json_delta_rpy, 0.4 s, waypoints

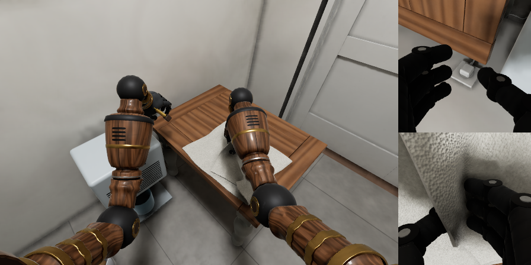R 666 -112 489, -3 -2 -100, -76 -64 4, 3, tips 0 -12 145, 23 9 146, 0 10 147, -23 8 146. L 708 189 621, 57 -7 -82, -62 62 -48, 26, tips 0 23 145, 23 -21 146, 0 -21 146, -23 -21 146. Head 3 46. Camera 131 4 1115, 70 3 -72, 5 -100 0

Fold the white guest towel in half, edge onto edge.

{"right": {"position": {"x": 25.8, "y": 29.2, "z": -2.6}, "rotation": {"roll": -1.0, "pitch": 0.7, "yaw": -3.1}, "grip": 0.00, "thumb": {"thumb_x": 0.0, "thumb_y": 1.7, "thumb_z": -1.1}, "index": {"index_x": 0.0, "index_y": -1.1, "index_z": -0.2}, "middle": {"middle_x": 0.0, "middle_y": -1.8, "middle_z": -1.1}, "ring": {"ring_x": 0.0, "ring_y": 0.6, "ring_z": -0.2}}, "left": {"position": {"x": 0.0, "y": -0.1, "z": -0.3}, "thumb": {"thumb_x": 0.0, "thumb_y": 0.6, "thumb_z": -0.1}, "index": {"index_x": 0.0, "index_y": 0.1, "index_z": 0.0}, "middle": {"middle_x": 0.0, "middle_y": -0.5, "middle_z": 0.2}, "ring": {"ring_x": 0.0, "ring_y": 0.1, "ring_z": 0.0}}}
